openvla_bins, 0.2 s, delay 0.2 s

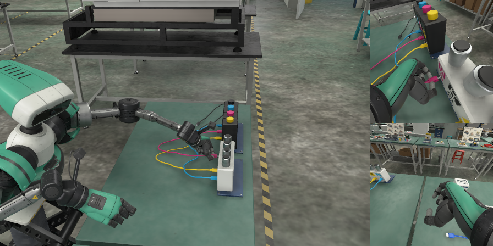R -180 247 1040, 21 49 85, 94 14 -31, 19, tips 17 23 106, 17 71 107, 6 44 74, -10 41 66, -22 39 60. L 121 151 1597, 46 84 28, -15 38 -91, 3, tips 18 -33 106, 18 -58 108, 7 -45 63, -10 -43 55, -22 -42 51. Base. Camera 1754, -3 -88 -48

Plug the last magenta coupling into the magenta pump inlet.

128 128 128 128 128 128 50 128 128 128 128 128 128 128 128 128 128 128 128 128 128 128 130 128 127 128 128 128 0 128 128 128 128 128 128 128 128 128 128 128 128 128 128 128 128 128 128
